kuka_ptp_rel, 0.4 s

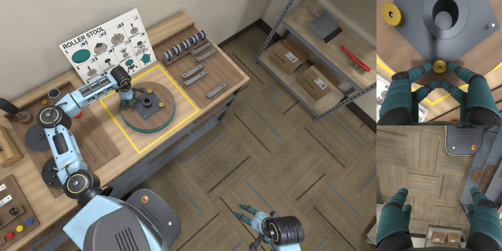R joints 115 71 -82 113 -68 115 138, 376 -303 1048, 0 0 -100, 0 100 0, 112, tips 19 -66 131, 19 66 131, -19 66 131, -19 -66 131. L joints 91 78 -92 88 -90 88 -130, 460 473 848, 0 0 -100, -76 -65 0, 26, tips 18 22 131, 19 -21 131, -19 -9 127, -19 10 127. Torso joints 590. Base. Camera 220 -29 1861, 32 17 -93, 66 -75 9

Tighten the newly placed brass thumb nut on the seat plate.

L: PTP_REL {A1 -1.86, A2 0.44, A3 2.13, A4 3.24, A5 -0.67, A6 0.34, A7 47.45}
L: GRIP(29.4)
L: SET_middle({middle_x 0.0, middle_y -9.3, middle_z 2.6})
L: SET_ring({ring_x 0.0, ring_y 8.1, ring_z 2.6})
